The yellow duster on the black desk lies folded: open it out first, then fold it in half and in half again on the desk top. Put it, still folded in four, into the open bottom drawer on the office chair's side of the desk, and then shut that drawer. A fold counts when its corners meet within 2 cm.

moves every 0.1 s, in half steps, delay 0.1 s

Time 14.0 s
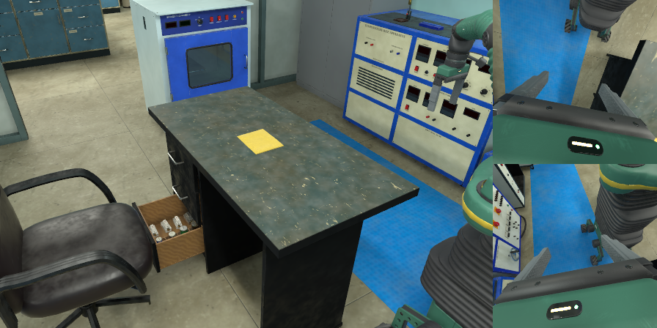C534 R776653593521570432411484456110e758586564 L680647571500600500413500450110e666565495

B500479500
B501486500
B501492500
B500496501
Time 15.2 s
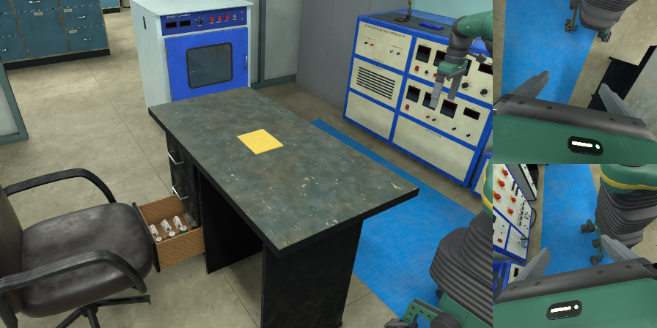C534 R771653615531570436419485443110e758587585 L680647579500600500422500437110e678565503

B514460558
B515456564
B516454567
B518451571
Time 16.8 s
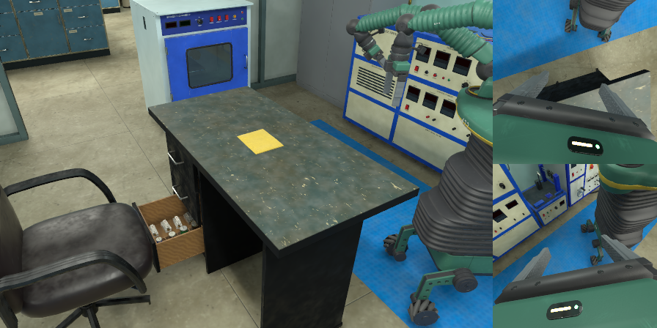C534 R659653679570570486497484401110e676586649 L633647585500600500503500400110e693564536

B517453567
B516457563
B515460558
B513464553
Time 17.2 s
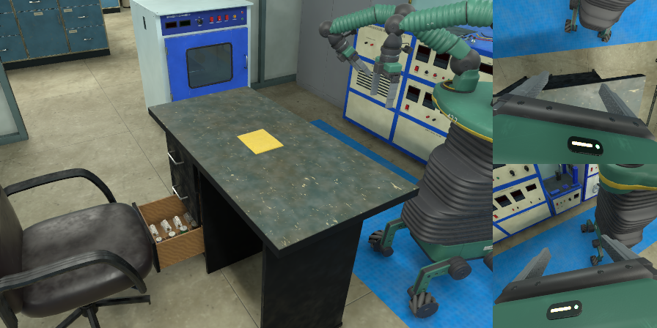C534 R630653679571570500516484403110e654585652 L623647581500600500522500403110e692564544

B511468547
B509472540
B507476534
B506481527
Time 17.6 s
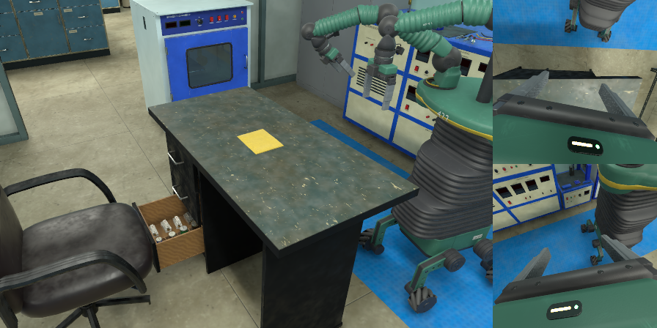C534 R612653675570570509528484405110e639585651 L618647577500600500535500406110e691564549

B505486520
B503491512
B501496505
B500498501
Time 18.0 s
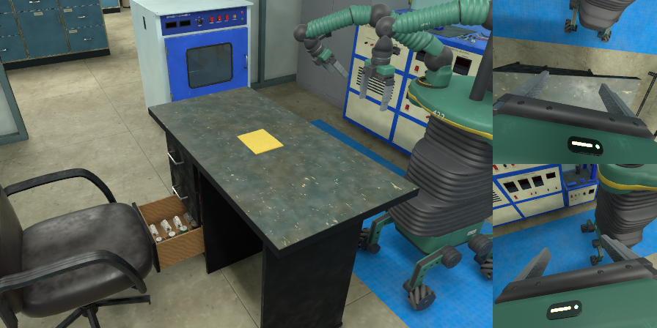C534 R606653673570570512532484407110e634585651 L616647575500600500539500408110e690564551

B500495501
B500489502
B500483502
B501479503
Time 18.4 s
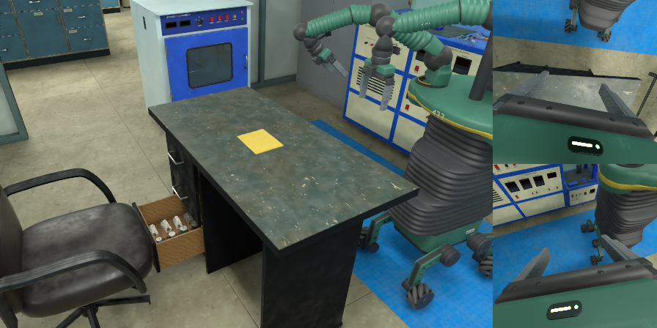C534 R605653675570571513533485407110e632586655 L615647578500600500539500408110e688564555

B502474504
B501470505
B501466506
B502462506
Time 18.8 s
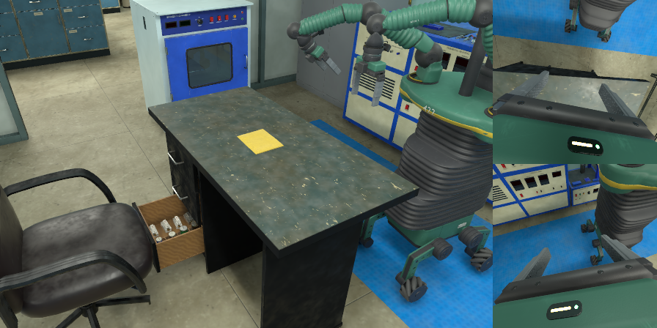C534 R598653686570570514534485407110e625586665 L610647588500600500540500408110e683564566

B502457507
B502453507
B503449508
B503446509
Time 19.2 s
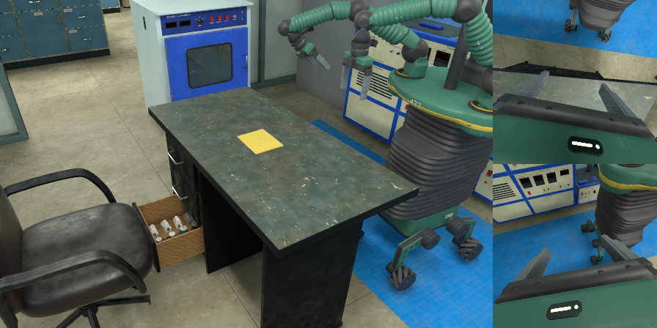C534 R587653701569571515536485408110e615586681 L601647604500600500542500409110e675564583

B503443509
B503440510
B503437510
B503435510
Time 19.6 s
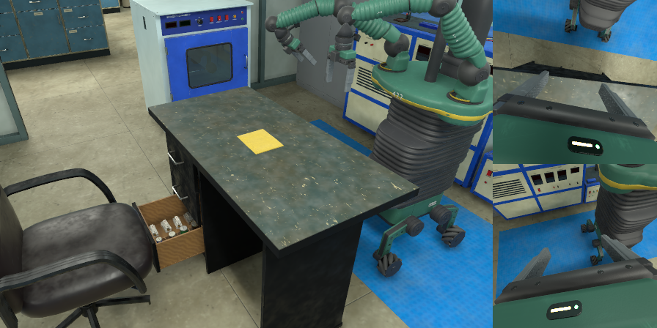C534 R573653720569570517539485409110e601586701 L590647624500600500545500411110e664564605

B503433511
B503431512
B504429512
B504428511
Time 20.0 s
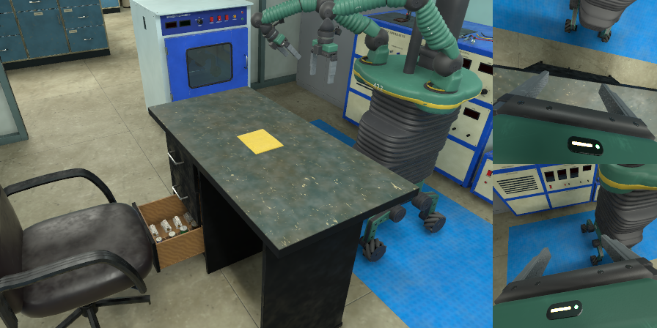C534 R555653742568571520542485411110e584586724 L576647646500600500548500412110e651564630

B504427511
B504426512
B504426512
B504426512
